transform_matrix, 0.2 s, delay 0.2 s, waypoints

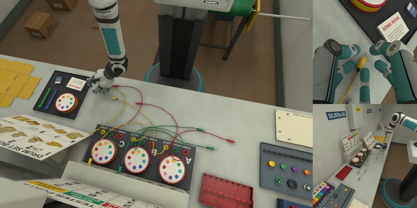R 474 -355 52, 22 -67 -71, -97 -8 -22, 37, tips 0 -26 146, 25 -8 146, 15 21 146, -16 21 146, -25 -8 146. Base. Camera 808 116 819, -37 -15 -92, -24 97 -6
matrix: -0.088 -0.972 0.217 0.474 -0.735 -0.084 -0.673 -0.355 0.672 -0.219 -0.707 0.052; gripper: 0.037; thumb: 0.000 -0.026 0.146; index: 0.025 -0.008 0.146; middle: 0.015 0.021 0.146; ring: -0.016 0.021 0.146; little: -0.025 -0.008 0.146
base: 0.000 0.000 0.000

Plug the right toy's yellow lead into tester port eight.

matrix: -0.084 -0.969 0.232 0.475 -0.732 -0.098 -0.674 -0.355 0.676 -0.226 -0.702 0.053; index: 0.026 -0.008 0.146; ring: -0.016 0.021 0.147
